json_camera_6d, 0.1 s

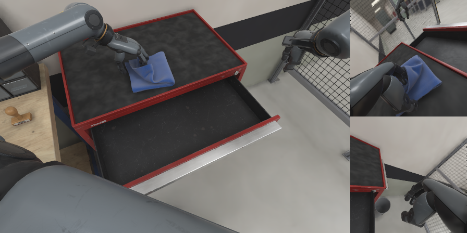R 343 -165 557, 4 43 90, 30 -87 40, 26, tips 17 25 123, 25 68 124, 6 68 125, -14 68 121. L -153 -174 668, -1 54 84, -96 23 -16, 52, tips 17 -13 124, 27 -81 125, 6 -81 125, -16 -81 121. Camera 1474, 0 -54 -84
{"right": {"position": [0.343, -0.165, 0.557], "rotation": [-0.953, -0.256, 0.160, 0.299, -0.868, 0.397], "gripper": 0.026, "thumb": [0.017, 0.025, 0.123], "index": [0.025, 0.068, 0.124], "middle": [0.006, 0.068, 0.125], "ring": [-0.014, 0.068, 0.121]}, "left": {"position": [-0.153, -0.174, 0.668], "rotation": [0.283, 0.809, -0.515, -0.959, 0.234, -0.160], "gripper": 0.052, "thumb": [0.017, -0.013, 0.124], "index": [0.027, -0.081, 0.125], "middle": [0.006, -0.081, 0.125], "ring": [-0.016, -0.081, 0.121]}}

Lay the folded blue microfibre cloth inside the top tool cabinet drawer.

{"right": {"position": [0.343, -0.165, 0.557], "rotation": [-0.953, -0.256, 0.160, 0.299, -0.868, 0.396], "gripper": 0.026, "thumb": [0.017, 0.025, 0.123], "index": [0.025, 0.069, 0.124], "middle": [0.006, 0.068, 0.125], "ring": [-0.015, 0.068, 0.121]}, "left": {"position": [-0.170, -0.168, 0.662], "rotation": [0.282, 0.807, -0.519, -0.959, 0.232, -0.161], "gripper": 0.052, "thumb": [0.017, -0.012, 0.123], "index": [0.027, -0.080, 0.125], "middle": [0.006, -0.081, 0.125], "ring": [-0.016, -0.080, 0.121]}}
